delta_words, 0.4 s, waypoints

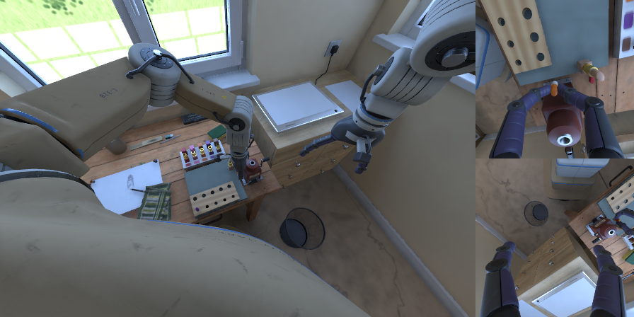R 254 370 228, 0 100 0, -93 0 37, 126, tips 0 -74 146, 0 74 147. L 3 589 307, 0 100 0, -18 0 98, 8, tips 0 11 146, 0 -13 146. Base. Camera 668, 0 84 54, 100 0 0

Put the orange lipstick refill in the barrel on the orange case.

R right 0 tipaway 0 L left 26 up 33 near 1 ccw 2 close 8t500495498i500508497 B500500500
